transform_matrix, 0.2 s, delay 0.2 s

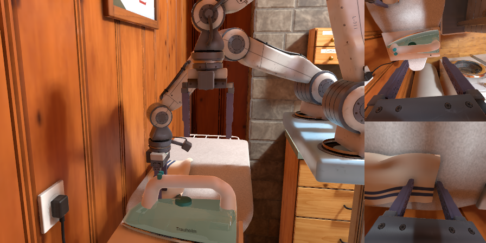R 750 20 895, -1 -4 -100, 3 100 -4, 54. L 591 235 1146, -2 0 -100, -100 0 2, 80. Camera 527 915 1319, 17 -96 -21, -98 -17 0
right matrix: -1.000 0.030 -0.005 0.750 0.030 0.999 -0.043 0.020 0.004 -0.043 -0.999 0.895; gripper: 0.054
left matrix: -0.002 -1.000 -0.017 0.591 -1.000 0.002 0.003 0.235 -0.003 0.017 -1.000 1.146; gripper: 0.080

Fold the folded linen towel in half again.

right matrix: -1.000 0.029 -0.006 0.750 0.029 0.998 -0.051 0.018 0.005 -0.051 -0.999 0.890; gripper: 0.044
left matrix: -0.002 -1.000 -0.018 0.591 -1.000 0.002 0.003 0.235 -0.003 0.018 -1.000 1.146
